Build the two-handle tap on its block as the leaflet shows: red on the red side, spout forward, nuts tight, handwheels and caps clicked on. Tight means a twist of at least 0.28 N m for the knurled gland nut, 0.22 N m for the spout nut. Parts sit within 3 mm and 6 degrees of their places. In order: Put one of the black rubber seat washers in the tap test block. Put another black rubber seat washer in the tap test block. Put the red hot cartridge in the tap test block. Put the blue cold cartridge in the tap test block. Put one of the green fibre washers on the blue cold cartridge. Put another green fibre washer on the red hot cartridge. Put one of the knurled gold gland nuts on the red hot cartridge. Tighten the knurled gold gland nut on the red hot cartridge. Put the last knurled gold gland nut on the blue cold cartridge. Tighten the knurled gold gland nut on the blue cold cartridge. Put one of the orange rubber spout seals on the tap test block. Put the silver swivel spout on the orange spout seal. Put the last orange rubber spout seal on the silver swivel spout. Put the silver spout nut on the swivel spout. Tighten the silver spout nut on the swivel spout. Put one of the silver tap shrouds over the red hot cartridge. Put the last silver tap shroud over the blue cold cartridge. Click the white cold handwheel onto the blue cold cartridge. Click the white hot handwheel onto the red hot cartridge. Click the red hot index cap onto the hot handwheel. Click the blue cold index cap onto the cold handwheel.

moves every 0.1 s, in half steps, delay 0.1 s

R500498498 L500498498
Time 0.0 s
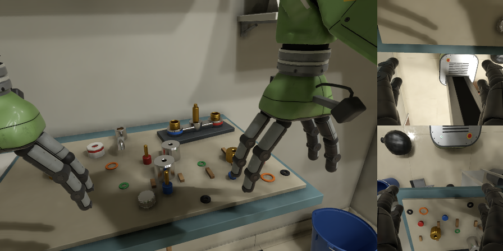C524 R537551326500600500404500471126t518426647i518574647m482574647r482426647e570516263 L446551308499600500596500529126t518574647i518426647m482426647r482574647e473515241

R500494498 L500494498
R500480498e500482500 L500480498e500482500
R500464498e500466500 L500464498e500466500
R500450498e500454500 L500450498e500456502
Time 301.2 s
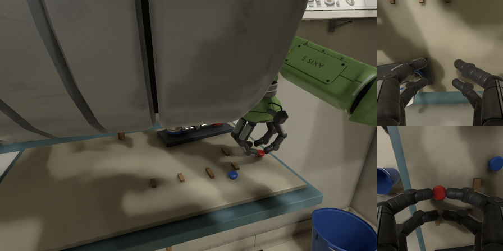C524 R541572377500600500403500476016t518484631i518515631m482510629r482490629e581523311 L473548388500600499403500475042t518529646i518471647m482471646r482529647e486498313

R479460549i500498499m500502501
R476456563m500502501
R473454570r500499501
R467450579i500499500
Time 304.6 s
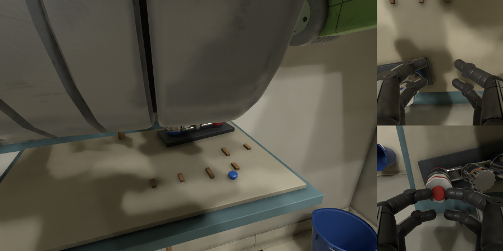C524 R519551429500600500403500475016t518483631i518515631m482513630r482486630e555497361 L473548388500600499403500475042t518529646i518471647m482471646r482529647e486498313

R502494498500502500500t500497500i500503500m500503500r500497500
R502490498t500497500i500504500m500504500r500496500
R502486498t500495500i500507500m500508500r500493500
R502486498t500497499
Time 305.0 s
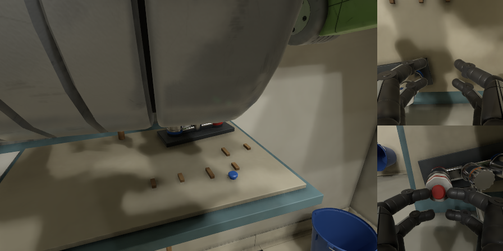C524 R519551429500600500403500476022t518479631i518518631m482516630r482483630e555496361 L473548388500600499403500475042t518529646i518471647m482471646r482529647e486498313

hold
Ri500501500m500502501
R500498498r500499500
hold
Rt500504500i500497499m500497500r500503500
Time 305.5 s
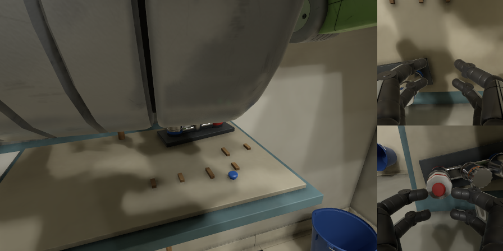C524 R519549429500600500403500476031t518476630i518523631m482523631r482477630e555495362 L473548388500600499403500475042t518529646i518471647m482471646r482529647e486498313

Rt500506500i500494499m500495499r500505500
R503496496i500495500m500495500
Ri500495500m500495500r500505500
R503496496t500502500i500495500m500495500r500505500
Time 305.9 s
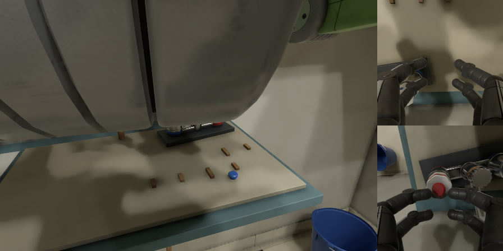C524 R519549429500600500403500476020t518482630i518518631m482518630r482482630e555495362 L473548388500600499403500475042t518529646i518471647m482471646r482529647e486498313

R503498496t500502500i500495500m500495500r500505500
R502502498t500503500i500495500m500495500r500505500
R502508498t500504500i500495500m500495500r500505500
R501514496t500504500i500495500m500495500r500505500
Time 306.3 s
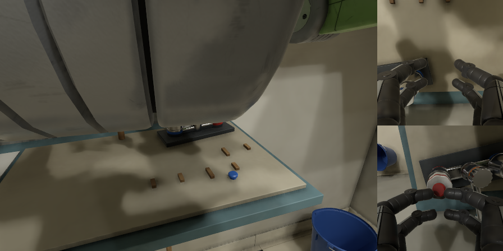C524 R519549429500600500403500476012t518485630i518513631m482512631r482488630e555495362 L473548388500600499403500475042t518529646i518471647m482471646r482529647e486498313

R501516496t500504500i500498500m500495500r500505500
R501518496t500504500i500501500m500495500r500505500
R503520496t500503501i500502501m500495500r500505500
R503522496t500503502
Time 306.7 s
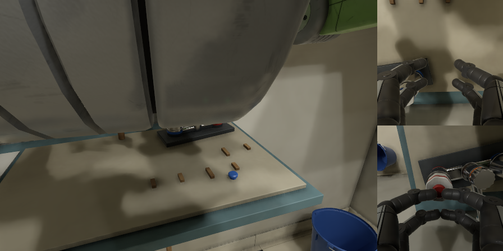C524 R519551429500600500403500476005t518489629i518510629m482507631r482493631e555496362 L473548388500600499403500475042t518529646i518471647m482471646r482529647e486498313

Rt500503502
R501522496500500500500i500502502
Rt500503502
R499522496
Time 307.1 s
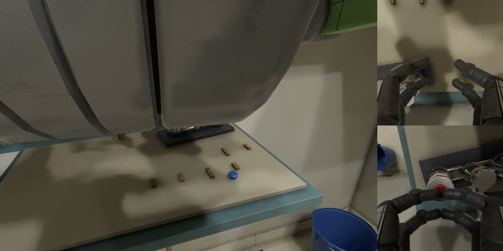C524 R519551430500600500403500476005t518491629i518512629m482506632r482494632e555496362 L473548388500600499403500475042t518529646i518471647m482471646r482529647e486498313

R499520496t500496502i500500502m500506499r500494499
R499510496t500489503i500506503m500512499r500488499
R499500496t500481504i500513503m500516499r500484499
R500490498t500480505i500517503
R503482496t500485503i500512502
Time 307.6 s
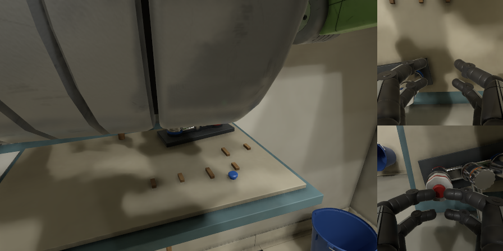C524 R518551429500600500403500475016t518483629i518516630m482517631r482483631e555496362 L473548388500600499403500475042t518529646i518471647m482471646r482529647e486498313

R503478496t500500499i500502500
R503486494t500506498i500498499
Ri500497499
hold
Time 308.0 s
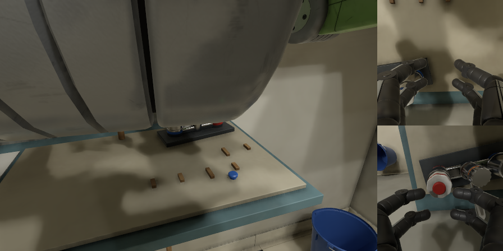C524 R519548429500600500403500476036t518474631i518525631m482523631r482477630e555495362 L473548388500600499403500475042t518529646i518471647m482471646r482529647e486498313

Rt500501500
hold
R502496498 L500498498
R502490498 L499492496
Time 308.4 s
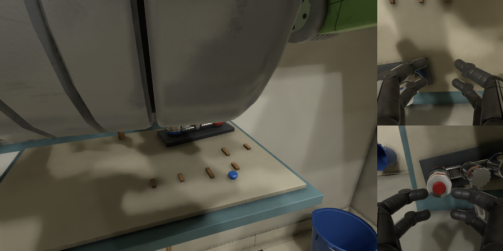C524 R519548430500600500403500476031t518476631i518524631m482523631r482477630e555495362 L473548388500600499403500475042t518529646i518471647m482471646r482529647e486498313

R503484496 L496486491
R501480492500496500500 L483482481
R503478484500490500500 L467480471e490508488
R503484472500476500500e505496483 L449484458e485516481
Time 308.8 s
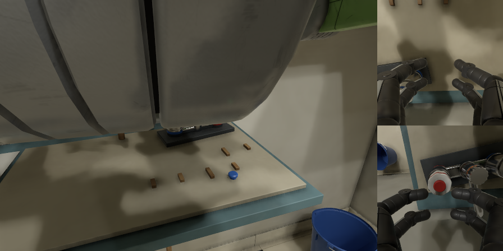C524 R519545429500600500403500475031t518476631i518524631m482523631r482477630e555494362 L471546387500600499403500475042t518529646i518471647m482471646r482529647e485497312

R504494458500464500500 L438488448
R503506442500450500500 L429494442e482520476
R502518425500440500500 L427502442
R499524414498430500500 L431504447
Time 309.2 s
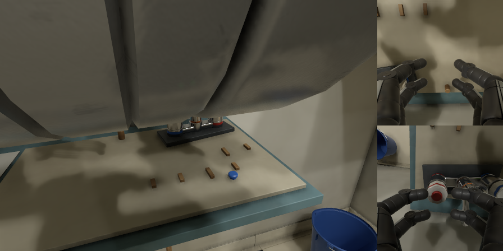C524 R519544421499600501413500451031t518476631i518524631m482523631r482477630e557497355 L459544377500600500403500475042t518529646i518471647m482471646r482529647e482501305

R503528409498422498500 L440506452
R505530405498418500500 L454514465
R505530405498418500500 L470516476
R505530405498418500500 L484514487
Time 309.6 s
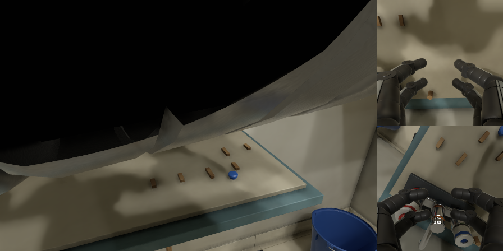C524 R520550402499600501452500413031t518476631i518524631m482523631r482477630e562504339 L445546367501600500403501475042t518529646i518471647m482471646r482529647e480503301

R505528407498418500500 L493512493
R503526409498418500500 L499508496
R498524410498418500500 L500502498
R498526410498422500500
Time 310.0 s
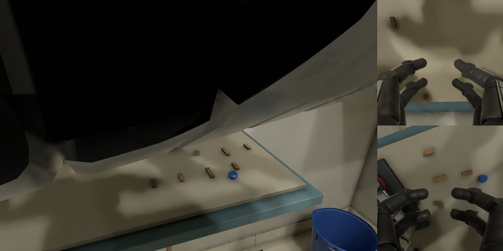C524 R521556383500600500510500401031t518476631i518524631m482523631r482477630e569508324 L443548365500600499403500475042t518529646i518471647m482471646r482529647e479505300

R498530412500424500500
R500534421500430500500
R502536431498438500500
R504534444498448500500
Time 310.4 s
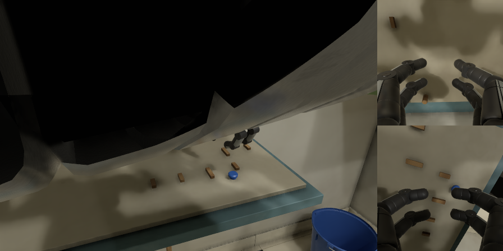C524 R520562365500600500562500421031t518476631i518524631m482523631r482477630e576511312 L443548365500600499403500475042t518529646i518471647m482471646r482529647e479505300

R502532454498458500500
R502532466500470500500
R502530478500480502500
R502522488500490502500
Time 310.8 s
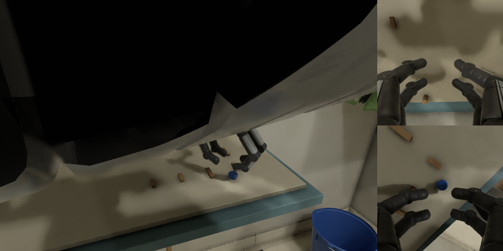C524 R521569355501600500583500445031t518476631i518524631m482523631r482477630e581513307 L443548365500600499403500475042t518529646i518471647m482471646r482529647e479505300

R503514494
R500506498500500500500
R500502498
hold
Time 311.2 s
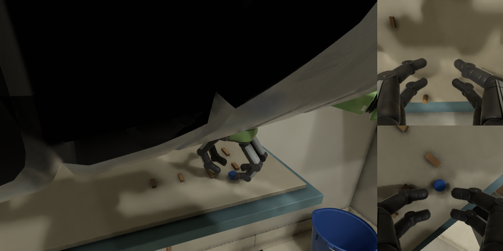C524 R521573353500600500586500449031t518476631i518524631m482523631r482477630e582514306 L443548365500600499403500475042t518529646i518471647m482471646r482529647e479505300

hold
R502504498
R504512499
R502520500
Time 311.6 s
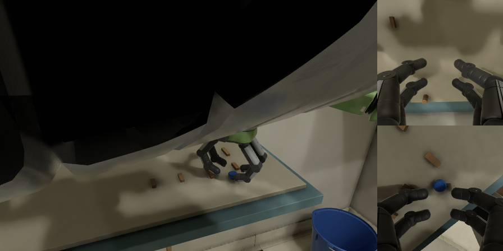C524 R521574353500600500586500449031t518476631i518524631m482523631r482477630e582514306 L443548365500600499403500475042t518529646i518471647m482471646r482529647e479505300

R502524500
R502518500
R502512500
hold
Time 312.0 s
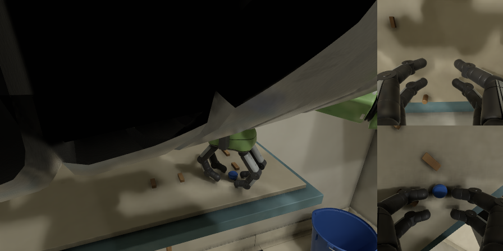C524 R521578354500600500586500449031t518476631i518524631m482523631r482477630e582516307 L443548365500600499403500475042t518529646i518471647m482471646r482529647e479505300

hold
hold
Rt500505500i500495500m500495500r500505500
R502498498500498500500
Ri500495500m500495500r500505500e502482498
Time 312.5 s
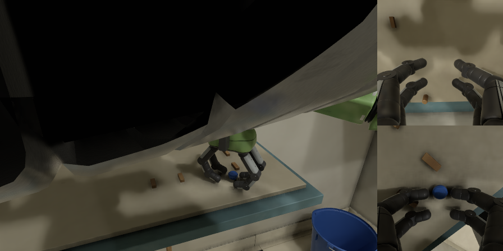C524 R521578354500600500586500449026t518479631i518521631m482521631r482479631e582516307 L443548365500600499403500475042t518529646i518471647m482471646r482529647e479505300

R502500498500500500500t500503500i500495500m500495500r500505500
R502498498500502500500i500496500
Rt500503500
Rt500500499i500497499m500498499r500502499
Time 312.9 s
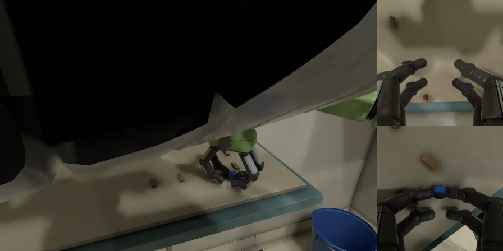C524 R521578354500600499586499449018t518482631i518516631m482516631r482484630e582515307 L443548365500600499403500475042t518529646i518471647m482471646r482529647e479505300

Rt500502497i500495497m500496497r500504497
Rt500503498i500493497m500494498r500506498
hold
R502496498t500504499m500496499
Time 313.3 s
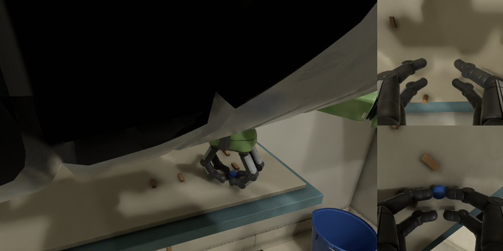C524 R521578354500600499586499449016t518483630i518515630m482511628r482489628e582515307 L443548365500600499403500475042t518529646i518471647m482471646r482529647e479505300

R502490500t500505498i500493497m500497499r500503499
R502480500t500506498i500491497m500496499r500504499
R500472502500502500500t500505498i500492497m500498500r500502499
R494468511500506500500t500504499i500493497m500501501r500499501
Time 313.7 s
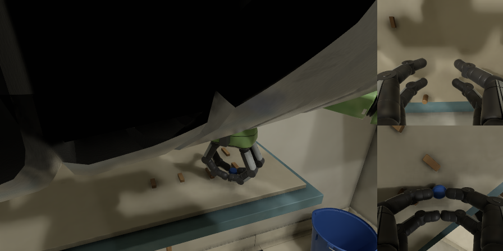C524 R521575354500600499586500449015t518484631i518515631m482507628r482493628e582514306 L443548365500600499403500475042t518529646i518471647m482471646r482529647e479505300

R485466524500510500500t500503499i500494497m500502501r500498501
R477466534500516500500t500502499i500495497m500503501r500497501
R472466542500520500500i500496498m500503501r500497501
R467462549500524500500r500498501
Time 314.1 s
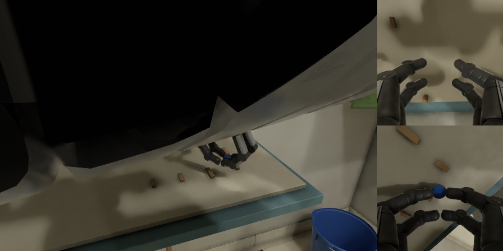C524 R518569360500600499581500441015t518483631i518515631m482509629r482490629e578512310 L443548365500600499403500475042t518529646i518471647m482471646r482529647e479505300

R459458556500526500500t500502499i500497498m500502501
R455454565502530500500r500499501e443468555 Le500502500
R452454573502534500500i500497499
R448454582502536500500t500501500
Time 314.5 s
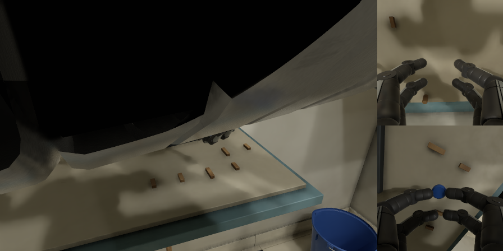C524 R508560373500600499567499426015t518483631i518515631m482511630r482489630e567507320 L443548365500600499403500475042t518529646i518471647m482471646r482529647e479506300

R445456588502538500500
R445458589502540500500i500498499
R446460586502538502500r500499500
R449462576502534502500
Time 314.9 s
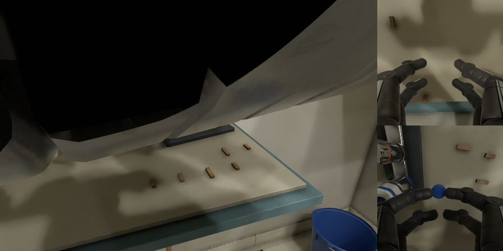C524 R496551391501600499543498410015t518483632i518514631m482511630r482489630e552499336 L443548365500600499403500475042t518529646i518471647m482471646r482529647e479506300

R454466565502530502500
R460474554504526503500
R465484544504522503500m500501501
R476496532502516502500
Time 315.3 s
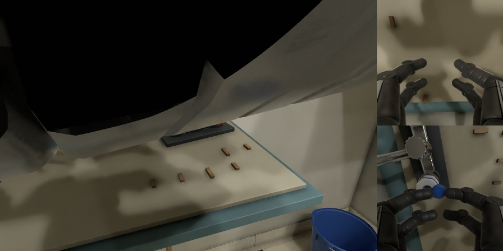C524 R486545405501600499523499403015t518483632i518514631m482511630r482488630e541489349 L443548365500600499403500475042t518529646i518471647m482471646r482529647e479506300

R486504520502510502500
R494512509
R500512502502502500500
hold
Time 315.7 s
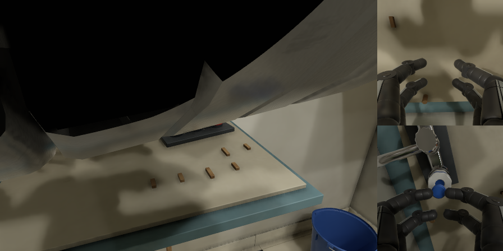C524 R483546409500600499516499401015t518483632i518514631m482512631r482488630e537485354 L443548365500600499403500475042t518529646i518471647m482471646r482529647e479506300

R501502496502500502500
hold
hold
R504498499
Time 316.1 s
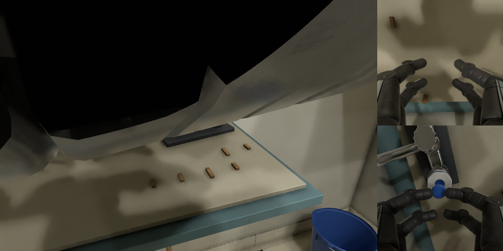C524 R482547409500600500516500401015t518483632i518514631m482512631r482488630e537486354 L443548365500600499403500475042t518529646i518471647m482471646r482529647e479506300

hold
R504500499
R509506498
R509512498
R507516497
R502514498
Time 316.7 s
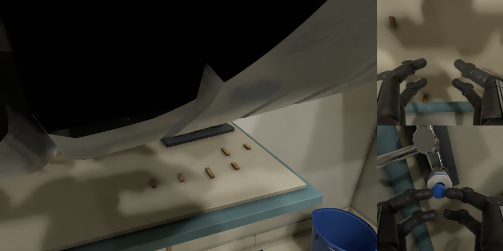C524 R483549409500600500516500401015t518483632i518514631m482512631r482488630e537487354 L443548365500600499403500475042t518529646i518471647m482471646r482529647e479506300

R502510498
R502506498
hold
hold
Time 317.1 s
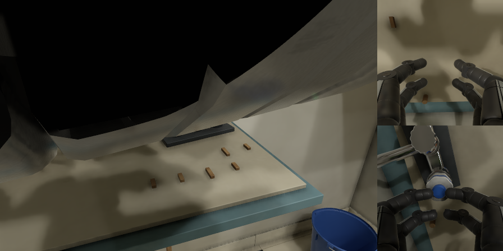C524 R483551409500600500516500401015t518483631i518515631m482512631r482488630e537488354 L443548365500600499403500475042t518529646i518471647m482471646r482529647e479506300

hold
R504502499i500499500
R504500499500498500500t500499500i500499500
Ri500501500m500501500r500499500
R504500499500500500500t500498500i500502500m500502500r500498500
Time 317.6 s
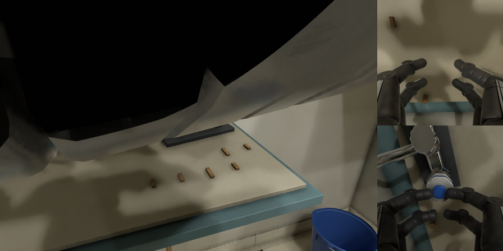C524 R483551409500600500516500401016t518483631i518515631m482512631r482488630e537488354 L443548365500600499403500475042t518529646i518471647m482471646r482529647e479506300

R504496499500502500500t500497500i500503500m500503500r500497500
R504490499t500497500i500504500m500504500r500496500
R502486498t500494500i500507500m500509500r500491500
R503488496t500496500
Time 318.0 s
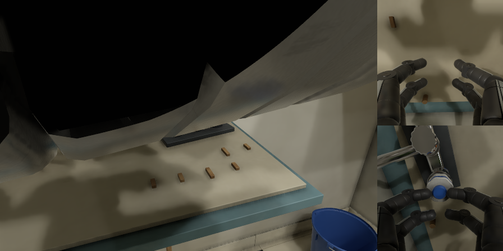C524 R483551409500600500516500401022t518480631i518518631m482515631r482485630e537488354 L443548365500600499403500475042t518529646i518471647m482471646r482529647e479506300

R503490496
Ri500501500
R502498498t500501500m500501500
hold
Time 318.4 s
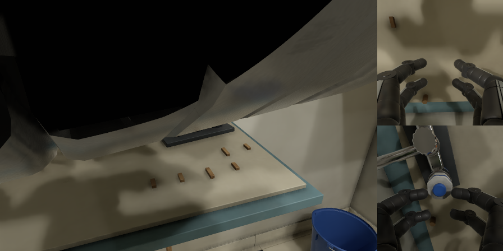C524 R483549409500600500516500401031t518476631i518523631m482523631r482477630e537487354 L443548365500600499403500475042t518529646i518471647m482471646r482529647e479506300

Rt500505500i500497500m500497500r500502501
Rt500506500i500494500m500495500r500504501
R503496496500498500500m500495500r500505500
R502496498t500503500i500494500m500495500r500505500
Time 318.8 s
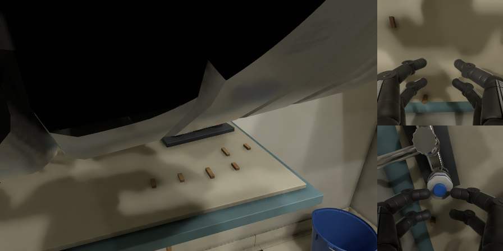C524 R483549409500600500516500401024t518481631i518521631m482520631r482479631e537487354 L443548365500600499403500475042t518529646i518471647m482471646r482529647e479506300

R502496498500500500500i500494500m500495500r500505500
R504498499t500502500i500494500m500495500r500505500
R504502499t500503500i500494500m500495500r500505500
R502508498t500504500i500494500m500495500r500505500
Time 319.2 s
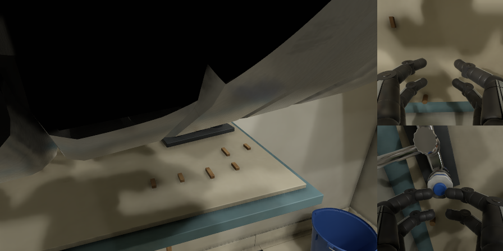C524 R483549409500600500516500401014t518484631i518514631m482514631r482485631e537487354 L443548365500600499403500475042t518529646i518471647m482471646r482529647e479506300

R502512498t500504500i500494500m500495500r500505500
R505514497t500504500i500494500m500495500r500505500
R507518495t500504500i500495500m500495500r500505500
R507522497t500504500i500497500m500495500r500505500
